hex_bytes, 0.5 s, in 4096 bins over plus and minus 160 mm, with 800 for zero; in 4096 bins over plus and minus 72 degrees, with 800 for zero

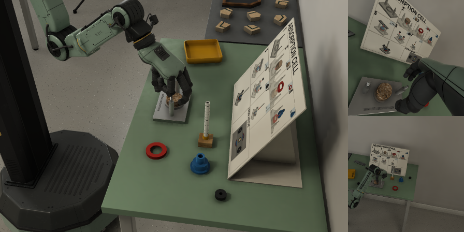R -18 760 983, 0 100 0, 81 0 -58, 72, tips 19 11 149, 31 102 150, 8 101 150, -14 48 81. Camera 851, -1 66 76, 100 1 0

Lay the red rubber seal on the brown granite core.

2E0A0091280B80081A603800800800800800800800800800800800800
